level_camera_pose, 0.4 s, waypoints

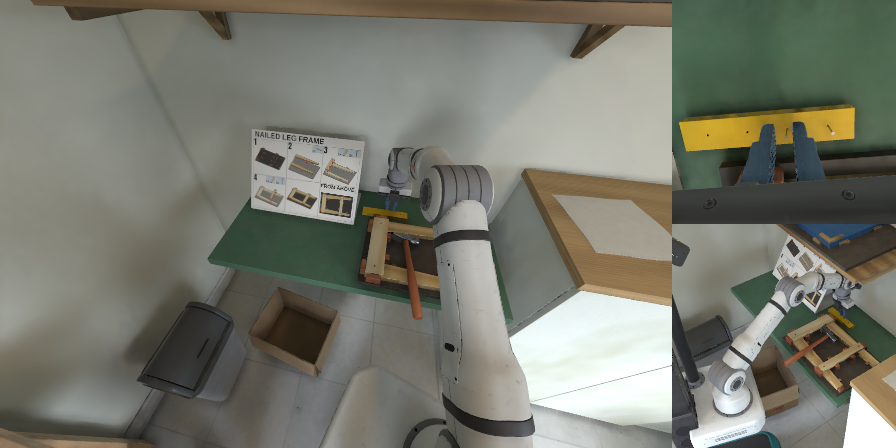R 208 642 686, 2 99 10, 98 0 -22, 15. Base. Head 29 47. Camera 1508, 0 73 68, 100 0 0
R552660421502599510598500478015 B500500500 E500500

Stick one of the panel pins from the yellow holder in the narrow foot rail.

R552662422 E501500
